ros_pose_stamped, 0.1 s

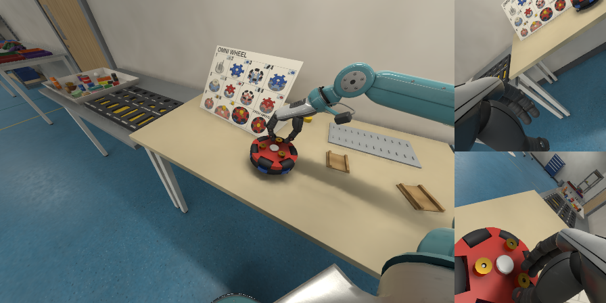R 478 -338 94, 2 2 -100, 74 67 3, 26, tips 15 26 124, 24 68 125, 7 68 125. L 363 361 173, 0 0 -100, -82 58 0, 31, tips 15 -24 125, 24 -70 126, 6 -70 125. Base. Head -23 44. Camera 190 -31 407, 66 -27 -70, -38 -92 0
right_pose: {position: {x: 0.4781, y: -0.3376, z: 0.0942}, orientation: {x: 0.405, y: 0.914, z: 0.013, w: 0.005}}
right_gripper: {position: 0.0265}
right_thumb: {thumb_x: 0.0154, thumb_y: 0.0261, thumb_z: 0.1241}
right_index: {index_x: 0.0237, index_y: 0.0675, index_z: 0.1252}
right_middle: {middle_x: 0.0066, middle_y: 0.0675, middle_z: 0.1255}
left_pose: {position: {x: 0.3627, y: 0.3607, z: 0.1727}, orientation: {x: -0.460, y: 0.888, z: 0.000, w: 0.000}}
left_gripper: {position: 0.0313}
left_thumb: {thumb_x: 0.0150, thumb_y: -0.0237, thumb_z: 0.1248}
left_index: {index_x: 0.0243, index_y: -0.0699, index_z: 0.1258}
left_middle: {middle_x: 0.0063, middle_y: -0.0701, middle_z: 0.1250}
base: {forward: 0.0000, left: 0.0000, turn_left: 0.000}
head: {pan: -0.393, tilt: 0.773}

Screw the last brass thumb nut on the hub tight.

right_pose: {position: {x: 0.4790, y: -0.3372, z: 0.0945}, orientation: {x: 0.194, y: 0.981, z: 0.013, w: 0.002}}
right_gripper: {position: 0.0263}
right_thumb: {thumb_x: 0.0157, thumb_y: 0.0264, thumb_z: 0.1242}
right_index: {index_x: 0.0237, index_y: 0.0676, index_z: 0.1252}
right_middle: {middle_x: 0.0066, middle_y: 0.0676, middle_z: 0.1254}
left_pose: {position: {x: 0.3627, y: 0.3607, z: 0.1726}, orientation: {x: -0.460, y: 0.888, z: 0.000, w: 0.000}}
left_gripper: {position: 0.0312}
left_thumb: {thumb_x: 0.0149, thumb_y: -0.0238, thumb_z: 0.1248}
left_middle: {middle_x: 0.0062, middle_y: -0.0692, middle_z: 0.1249}
head: {pan: -0.391, tilt: 0.773}
